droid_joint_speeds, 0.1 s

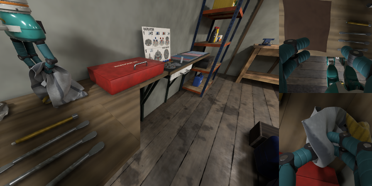R joints 100 30 -85 57 95 -78 15, 606 -65 964, 14 1 -99, 84 53 12, 0, tips 0 -7 142, 12 9 145, -12 9 144. L joints 121 72 -80 107 -69 93 -28, 430 188 1192, 21 0 -98, 0 -100 0, 50, tips 0 34 145, 12 -33 147, -12 -33 147. Torso joints 485. Base. Head -46 32. Camera 171 -64 1063, 59 -61 -53, -72 -70 0

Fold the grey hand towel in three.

[0.21, 0.25, 0.10, 0.43, -0.10, -0.06, -0.21, 1.00, 0.000, 0.000, 0.000, 0.000, 0.000, 0.000, 0.000, 0.000, 0.000, 0.00, 0.01, 0.00, 0.00, 0.00, 0.00, 0.00, 0.60, 0.000, 0.000, 0.000, 0.000, 0.000, 0.000, 0.000, 0.000, 0.000, -0.001, 0.000, 0.000, 0.00, 0.00, 0.00]
